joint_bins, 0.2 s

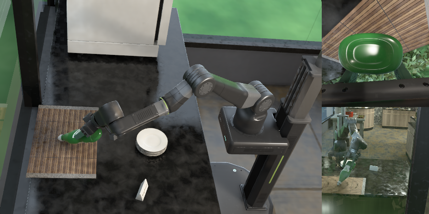R joints -24 67 36 -33 59 70, 855 180 120, 49 -29 -82, 54 84 3, 64. Torso joints 488. Camera 813 1412 1467, -15 -71 -69, -99 9 13

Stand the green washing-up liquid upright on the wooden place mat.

130 131 136 97 112 147 125 128
